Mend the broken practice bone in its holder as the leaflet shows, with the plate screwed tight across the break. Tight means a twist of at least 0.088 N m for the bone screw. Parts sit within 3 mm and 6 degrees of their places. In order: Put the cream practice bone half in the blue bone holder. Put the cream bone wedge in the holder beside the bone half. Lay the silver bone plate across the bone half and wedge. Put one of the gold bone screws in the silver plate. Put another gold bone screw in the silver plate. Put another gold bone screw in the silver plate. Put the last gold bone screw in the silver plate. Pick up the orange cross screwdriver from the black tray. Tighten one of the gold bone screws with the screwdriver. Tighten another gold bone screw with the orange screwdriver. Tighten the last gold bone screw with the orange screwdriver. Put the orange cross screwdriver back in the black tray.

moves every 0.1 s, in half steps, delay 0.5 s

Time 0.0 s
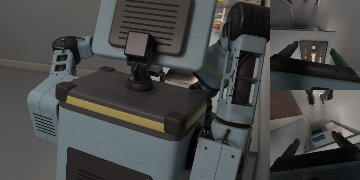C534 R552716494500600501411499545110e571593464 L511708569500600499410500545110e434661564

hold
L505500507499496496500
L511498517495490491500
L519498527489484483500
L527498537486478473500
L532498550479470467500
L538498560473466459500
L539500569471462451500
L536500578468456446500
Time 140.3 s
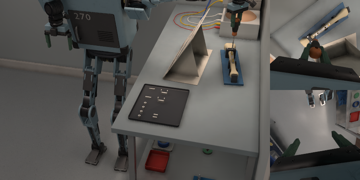C534 R401716680501600499596499471110e377592706 L633707716500600500428500430031e573639669

L500500498500390500500
L500500500500392500500e500500500
L500500500500392500500
L502500500500390500500
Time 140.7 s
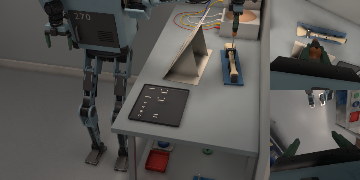C534 R401716680501600499596499471110e377592706 L633707716500600500506500400031e573642668

L502500500500388500500
L502500500500388498500
L500500500500390498500
L500498500500388500500
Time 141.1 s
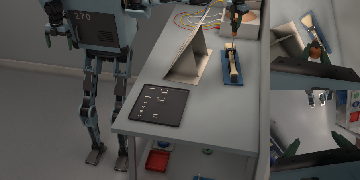C534 R401716680501600499596499471110e377592706 L633707716500600500578500437031e573643668

L500498500500388500500
L500500500500388500500
L500502500500416500500
L502504500500460500500
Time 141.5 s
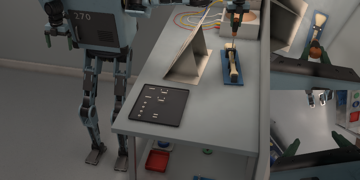C534 R401716680501600499596499471110e377592706 L633707716500600500598500518031e573645667

L500506500
L500506500
L500506500
hold
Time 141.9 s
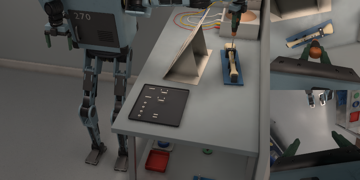C534 R401716680501600499596499471110e377592706 L633707716500600500558500582031e573647667

hold
L500504500500546502500
L500504500500594502500
L498504500500612502500
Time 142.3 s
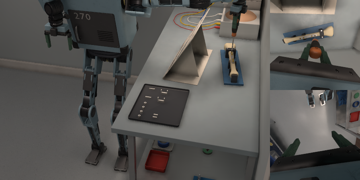C534 R401716680501600499596499471110e377592706 L633708716500600500554500584031e573648667

L498504500500612500500
L498504500500614502500
L500504500500612502500
L500504500500612502500
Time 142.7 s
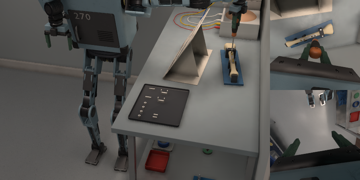C534 R401716680501600499596499471110e377592706 L633708716500600500580500561031e573647667

L498504502500614502500
L498504502500614502500
L498504502500612502500
L498504502500612502500
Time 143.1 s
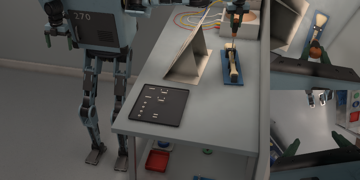C534 R401716680501600499596499471110e377592706 L633708716500600500598500481031e573645667

L500504502500614502500
L500504502500614502500
L500504502500612502500e500480510
L500504502500612500500
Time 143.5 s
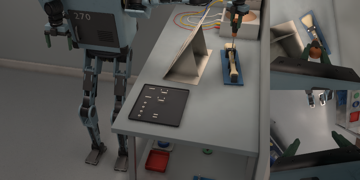C534 R401716680501600499596499471110e377592706 L633708716500600500549500413031e573643668

L501504504500612500500
L501504504500612502500
L502504502500614502500
L502504502500614502500
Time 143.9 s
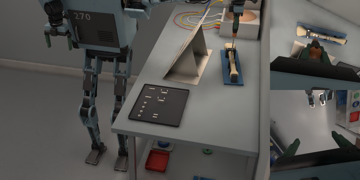C534 R401716680501600499596499471110e377592706 L633708716500600500466500406031e573640669

L500504502500614500500
L500504502500612500500
L502504502500606500500
L502498502500566500500e498496502
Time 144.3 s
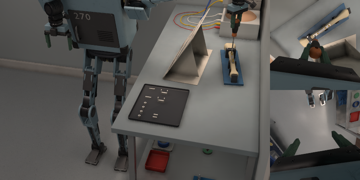C534 R401716680501600499596499471110e377592706 L633708716500600500407500463031e573636671

L500492500500516500500e498510490
L500492500502466500500e499520484
L500496500502426500500
L500500500500406500500
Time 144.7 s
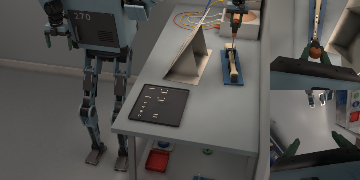C534 R401716680501600499596499471110e377592706 L633709716500600500410500545031e572632674

L498500500498396498500
L498500500500390498500
L498500500500388500500
L500500498500388500500
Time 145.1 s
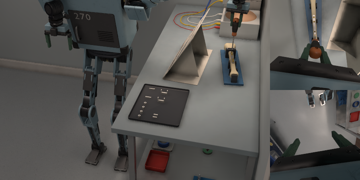C534 R401716680501600499596499471110e377592706 L633707716500600500403500526031e572636671

L500500498500388500500
L500500498500388498500
L498498500500390498500
L500498500500390500500
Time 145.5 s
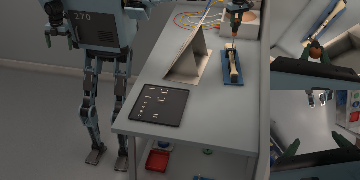C534 R401716680501600499596499471110e377592706 L633708717500600500415500447031e573639670

L500500498500390500500
L500500498500388500500e500504498
L500500500500390500500
L500500500500392500500
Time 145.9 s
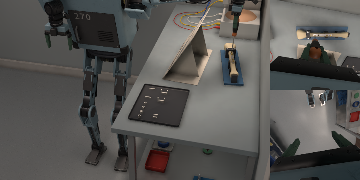C534 R401716680501600499596499471110e377592706 L633707716500600500485500401031e573642668

L500500500500392498500
L502500498500388498500
L502500498500388500500
L500500500500390500500
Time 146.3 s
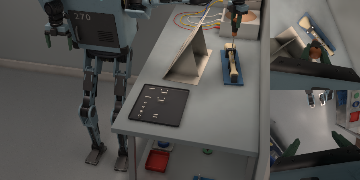C534 R401716680501600499596499471110e377593706 L633707716500600500564500423031e573643668

L500498502500390500500
L502498500500388500500
L502500500500388500500
L500502500500414500500
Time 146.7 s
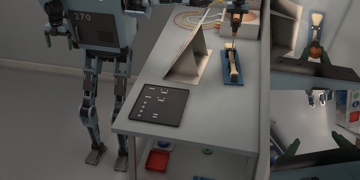C534 R401716680501600499596499471110e377592706 L633708716500600500600500497031e573646667

L500504500500460500500
L500506500
L500506500
L500506500500500500500
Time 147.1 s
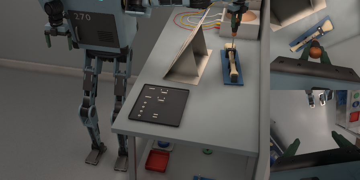C534 R401716680501600499596499471110e377592706 L633707716500600500568500574031e574648667

hold
hold
L500506500498548500500
L500506500498596500500
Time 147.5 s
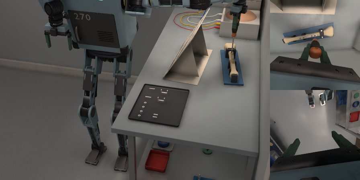C534 R401716680501600499596499471110e377592706 L634708716500600500554500584031e574648667

L500506500500612500500
L500506498500612502500e499484504
L500506500500612502500
L498504500500614500500
L498504500500614500500
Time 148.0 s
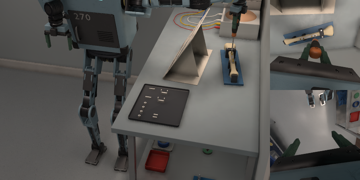C534 R401716680501600499596499471110e377593706 L633708716500600500573500569031e574648667

L500506500500612502500
L500504502500614502500
L498504502500614500500
L498504502500614500500
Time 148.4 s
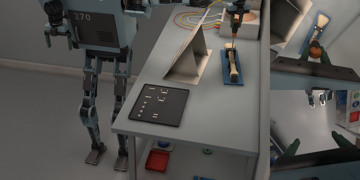C534 R401716680501600499596499471110e377592706 L633709716500600500600500491031e573645667

L500504502500612502500
L500504502500612502500
L500504502500612502500
L500504502500614500500
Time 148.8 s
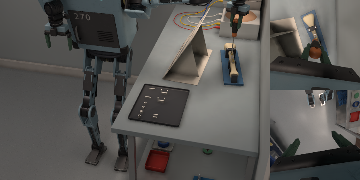C534 R401716680501600499596499471110e377592706 L633709716500600500558500419031e573642668

L500504502500614500500
L502504502500614500500
L502504502500614502500
L502504502500612500500
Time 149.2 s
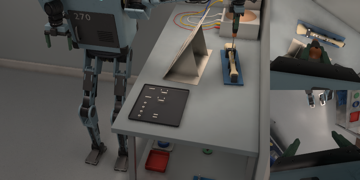C534 R401716680501600499596499471110e377592706 L633709716500600500477500403031e573640669

L500504502500612500500
L502504502500614500500
L502504500500606500500
L502498500500566500500e498496500
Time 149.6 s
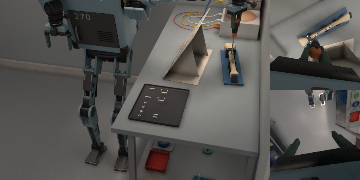C534 R401716680501600499596499471110e377592706 L633709716500600500411500454031e573637671

L500492500500518500500e500510492
L500492500502466500500e499520484
L500496500502426500500
L500500500500406500500
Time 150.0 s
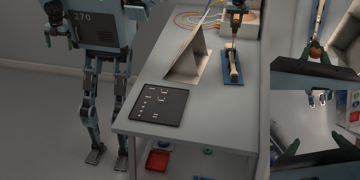C534 R401716680501600499596499471110e377592706 L633709716500600500407500536031e573633673

L498500500498396498500
L498500500500390498500
L498500500500388500500
L498500498500390500500
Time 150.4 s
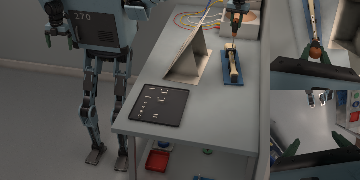C534 R401716680501600499596499471110e377593706 L633708716500600500406500534031e573636671

L500500498500390498500
L500498500500390498500
L500500500500388500500
L500500498500390500500
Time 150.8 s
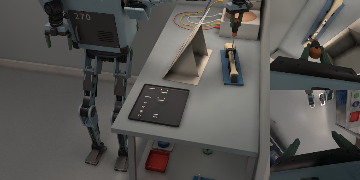C534 R401716681501600499596499471110e377592706 L633708716500600500410500456031e573640670

L500500498500392500500
L500500500500392500500e500498502
L500500500500390500500
L500498500500390498500
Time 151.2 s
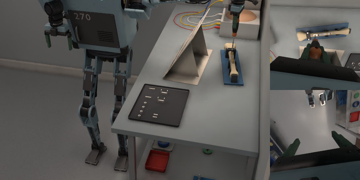C534 R401716680501600499596499471110e377592706 L633708716500600500474500403031e573642668

L500498500500388498500
L502500498500388500500
L502500500500390500500
L500500500500390500500
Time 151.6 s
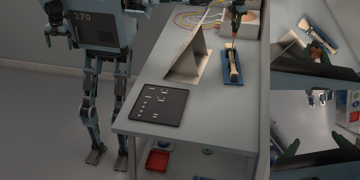C534 R401716680501600499596499471110e377592706 L633708716500600500554500416031e573643668

L500500500500388500500
L502500500500388500500
L502500500500388498500
L500500500500414498500
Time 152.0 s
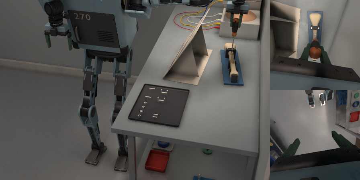C534 R401716680501600499596499471110e377592706 L633708716500600500599500486031e573645667

L500502500500460500500
L500506500
L500508500500498500500
L500506500
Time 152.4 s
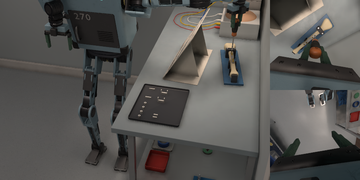C534 R401716680501600499596499471110e377592706 L634708716500600500576500566031e574648667

hold
hold
L500506500500544500500
L500506500500590500500
